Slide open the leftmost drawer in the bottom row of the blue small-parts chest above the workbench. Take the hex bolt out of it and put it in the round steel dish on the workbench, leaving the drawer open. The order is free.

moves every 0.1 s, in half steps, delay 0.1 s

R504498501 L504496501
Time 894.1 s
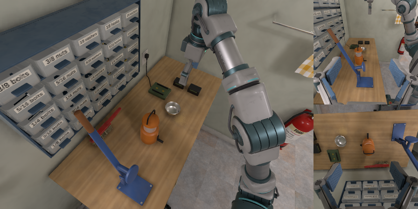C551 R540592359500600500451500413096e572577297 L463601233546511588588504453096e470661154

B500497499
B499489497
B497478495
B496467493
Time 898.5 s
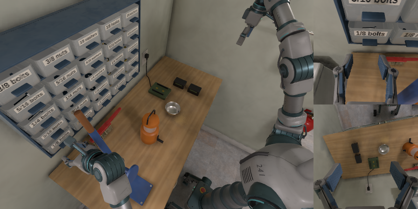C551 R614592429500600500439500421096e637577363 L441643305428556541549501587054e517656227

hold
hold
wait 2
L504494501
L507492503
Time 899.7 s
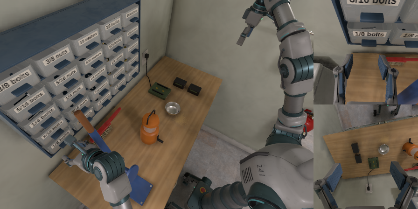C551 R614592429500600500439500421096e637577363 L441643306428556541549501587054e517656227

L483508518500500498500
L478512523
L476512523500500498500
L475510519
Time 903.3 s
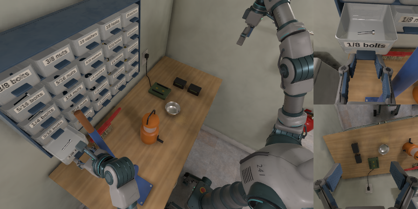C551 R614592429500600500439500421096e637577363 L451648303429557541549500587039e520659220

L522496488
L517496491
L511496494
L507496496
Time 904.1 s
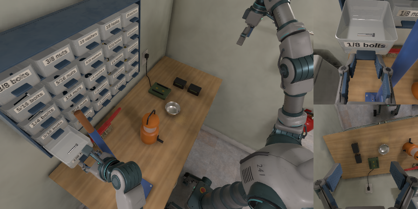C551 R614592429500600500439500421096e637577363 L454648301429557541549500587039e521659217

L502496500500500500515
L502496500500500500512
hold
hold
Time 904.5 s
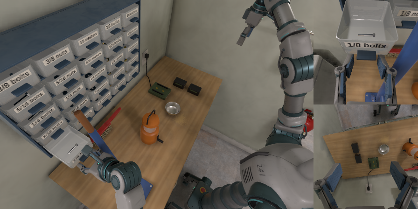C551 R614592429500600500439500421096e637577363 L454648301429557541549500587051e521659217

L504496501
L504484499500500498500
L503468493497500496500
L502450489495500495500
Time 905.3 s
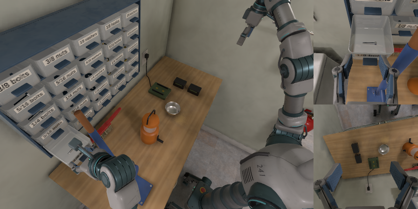C551 R614592428500600500439500421096e637577363 L449632300436567537549499587056e517650228

L454480538489500484500
L455500539491500485500
L464514534494498489500
L476528523495498493503
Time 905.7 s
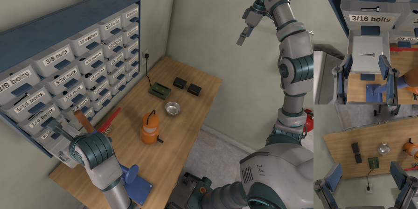C551 R614592429500600500439500421096e637577363 L440633307444576532549499587056e515642244

L486538513495500497500
L494538509498500498497
L497530507
L501516506
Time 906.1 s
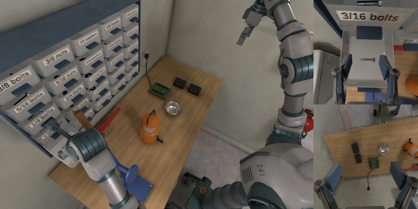C551 R614592429500600500439500421096e637577362 L438641309445578531549500587054e515644247

L504504501
hold
hold
hold
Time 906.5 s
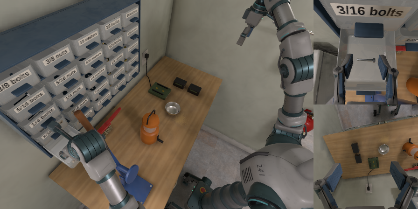C551 R614592429500600500439500421096e637577362 L438642309445578531549500587054e515645246

hold
L501506504498502500500
L497518507
L497520507500502498500
L499516504
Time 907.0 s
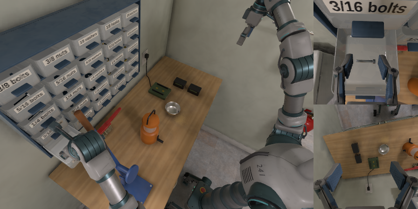C551 R614592429500600500439500421096e637577363 L437645310446578531550500586054e515646247

L502510502
L504504499
hold
hold
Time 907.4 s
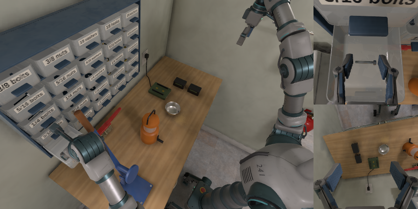C551 R614592429500600500439500421096e637577363 L437647311446578532551500586054e515647246

L504496501500502500487
hold
hold
hold
hold
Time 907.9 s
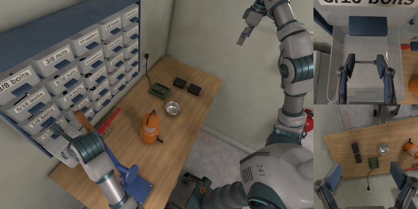C551 R614592429500600500439500421096e637577363 L437647311447578532551500586045e515647246

hold
L508474498
L512448498
L514430497
L517426495500498502500
L528432484501498504500
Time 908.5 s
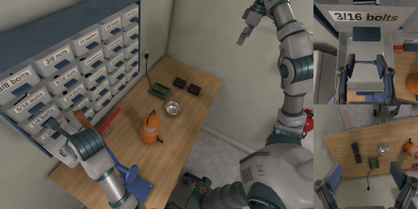C551 R614592429500600500439500421096e637577363 L439635310446578532551500586045e515640249

L539440470501498506500
L561460449504498507500
L583482435505500507500
L599496436505506505500
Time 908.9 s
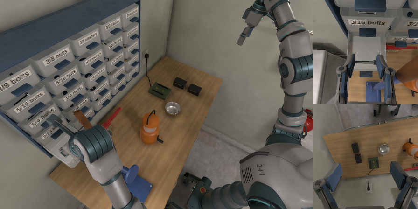C551 R614592429500600500439500421096e637577363 L451626300441574533550501587045e516642235

L604504451503512504500
L604514490500516500500
L602520531497516496500
L592526565497516496500
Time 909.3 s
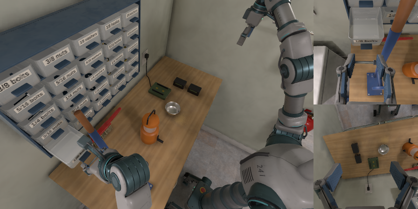C551 R614591428500600500439500421096e637577363 L473629296443572540558501582045e519648222

L580528584497516496500
L575532589497516496500
L574530587497516496500
L572530584497514496500
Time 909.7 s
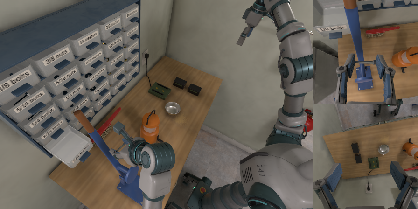C551 R614592429500600500439500421096e637577363 L489636314449574544566502575045e516650232

L571530582497514496500e490502555
L571528580498516498500e494492544
L571526580500516498500
L573528579500514498500
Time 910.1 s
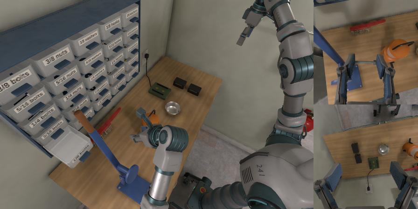C551 R614592429500600500439500421096e637576362 L501642330454575547573502568045e515649243

L575532581498514498500
L571528580498514498500
L570528578498516498500
L573528579500516498500
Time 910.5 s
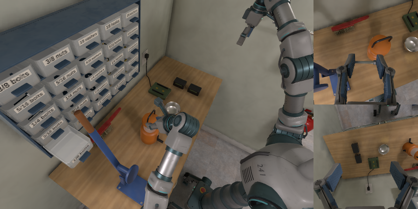C551 R614592429500600500439500421096e637576362 L519650350461577551581502559045e515650259

L575528579500514498500
L577532579498514498500
L574530577500514498500
L572528577500514498500
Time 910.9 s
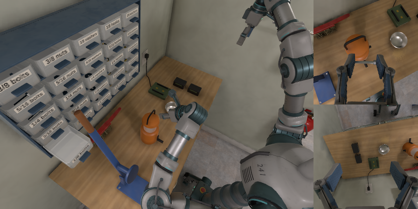C551 R614592429500600500439500421096e637576362 L535657367468578553587502550045e519652277

L568528576500514498500
L568532576500514498500
L566538577498514498500
L558546576498514498500
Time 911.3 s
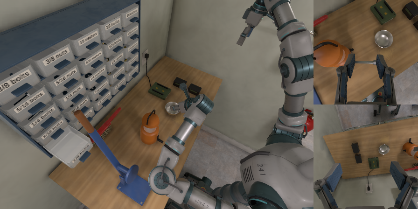C551 R614592429500600500439500421096e637576362 L550665385474580554591502541045e527654293

L550552576497514496500
L538560578497512496500
L528568580497510496500
L509572576495508497500
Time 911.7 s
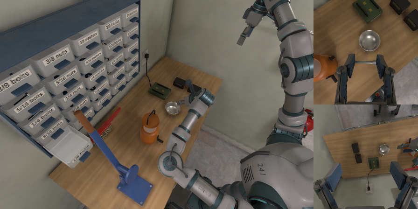C551 R615592429500600500439500421096e637576362 L559679403481583553595501533045e536659305

L493574567495506497500
L482582554496506499500
L474586546496504499500
L467586539495502497500
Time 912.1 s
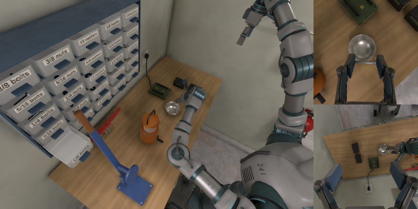C551 R615592429500600500439500421096e637576362 L556697416485586549596501528045e545665313

L463580532496500499500
L468558523498500500500
L476536515
L487516505500500500500
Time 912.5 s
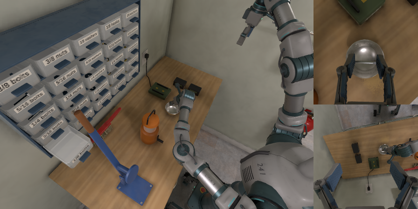C551 R614592429500600500439500421096e637576362 L551711423486587546596500528045e552668317

hold
hold
hold
hold
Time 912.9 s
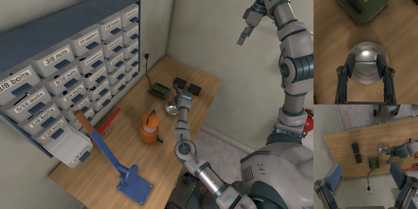C551 R615592429500600500439500421096e637576362 L550712423486588546596501528045e552668318

hold
L499496494
L498496492
L498496492
hold
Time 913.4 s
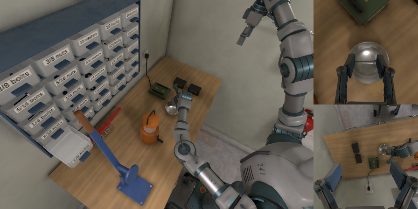C551 R615592429500600500439500421096e637576362 L549712423486587546596501528045e551669317

hold
hold
L506512499
L512530500500498500500
L512540500
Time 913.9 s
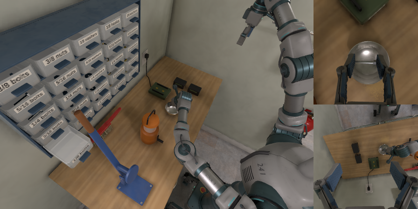C551 R615592429500600500439500421096e637576362 L551717423486588546596501529045e552670318

L510540498
L506536497502500500500
L503532495
L501524496
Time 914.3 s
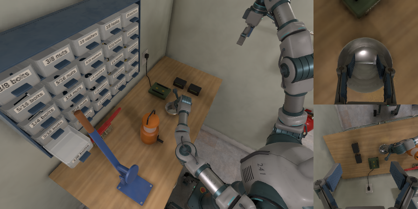C551 R615592429500600500439500421096e637576362 L552725423486587546596500529045e554674318

L502514498
L502506498
hold
hold
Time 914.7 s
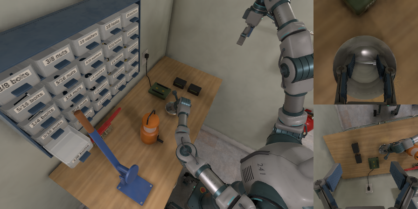C551 R615592429500600500439500421096e637576362 L552727424486587547596500529045e555676318

L499496494500500500515
L499496496500500500505
L501496496
hold
L501494496
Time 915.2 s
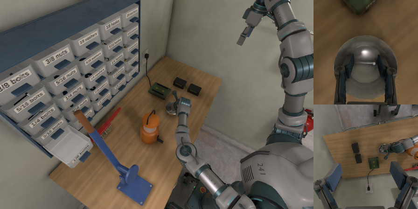C551 R615592429500600500439500421096e637576362 L552727423486587546596500529050e555676318

L501476494
L502452491
L505426485502500500500
L508408476506500501540
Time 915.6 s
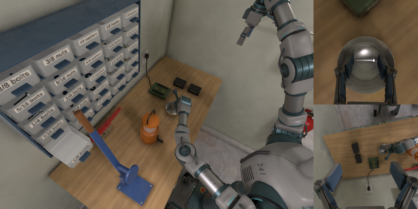C551 R614592429500600500439500421096e637576362 L552721423486587547596500529050e551672316

L509400464513500504540
L512400455520500506540e446492456
L511408453524500506527e450498453
L510424457524500506500e459496459
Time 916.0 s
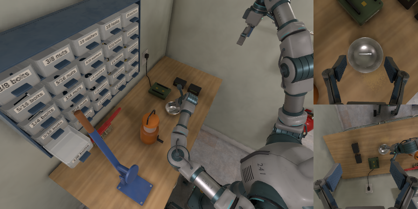C551 R614592429500600500439500421096e637577362 L554698414483579559596500529096e539669307

L506442468520500506500
L504462479513500504500
L504480489
hold
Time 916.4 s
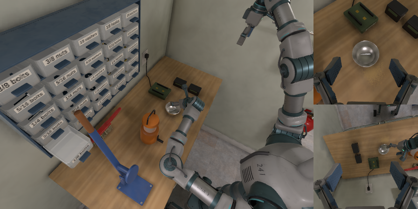C551 R614592429500600500439500421096e637577362 L555689409480572566596499529096e535668302

hold
hold
hold
hold
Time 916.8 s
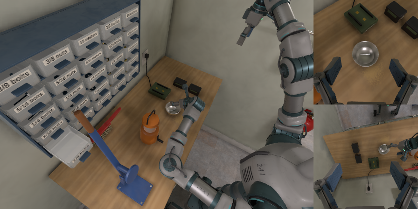C551 R615592429500600500439500421096e637577362 L555689409480572566596499529096e535668302

hold
hold
hold
hold
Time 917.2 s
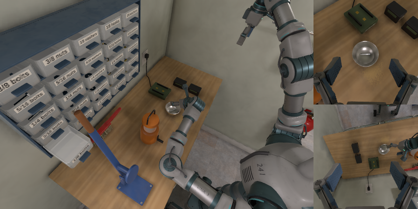C551 R615592429500600500439500421096e637577362 L555689409481572566596499529096e535668302

hold
hold
hold
hold
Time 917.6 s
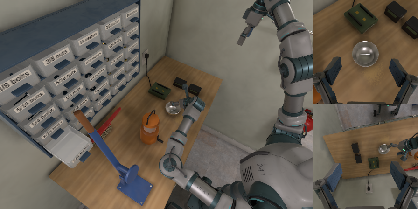C551 R615592429500600500439500421096e637577362 L555689409481572566596499529096e535668302

done
